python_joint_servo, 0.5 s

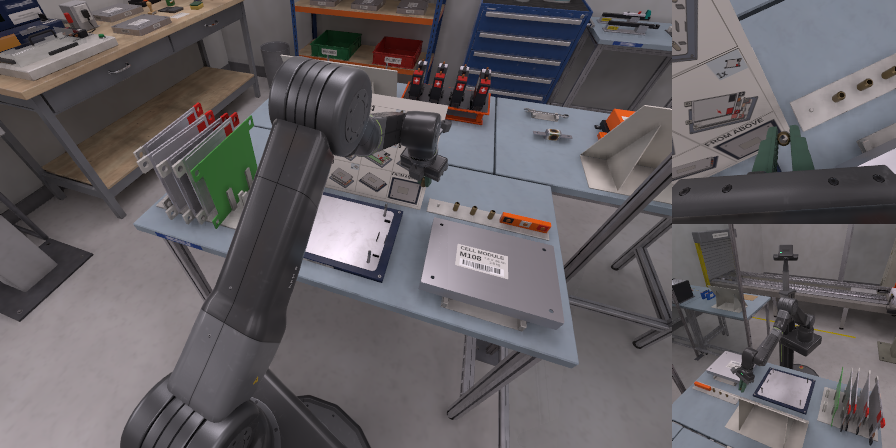R joints 78 57 56 -8 42 -164, 128 -747 99, 0 -42 -91, -100 0 0, 13. Torso joints 485. Base. Head -50 48. Camera -120 -64 667, 43 -51 -74, -77 -64 0
arm.servo_j([1.366, 1.000, 0.974, -0.133, 0.739, -2.857])
arm.gripper.move(0.013)
torso.move(0.485)
base.move(0.000, 0.000, 0.000)
head.move(-0.871, 0.832)

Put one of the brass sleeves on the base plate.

arm.servo_j([1.167, 0.887, 1.214, -0.251, 0.646, -2.603])
arm.gripper.move(0.000)
head.move(-0.870, 0.832)
